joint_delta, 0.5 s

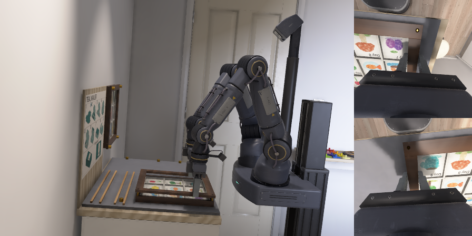R joints -51 49 -20 104 -3 40 38, 389 31 903, 2 -1 -100, -1 100 -1, 27. L joints -16 27 -38 118 -4 33 -14, 386 306 902, 2 -1 -100, -1 100 -1, 27. Torso joints 536. Base. Camera 521 1636 1332, -3 -99 -11, -100 2 8

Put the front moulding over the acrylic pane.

R506515503504501478498473 L516521511502511477496473 B500500500
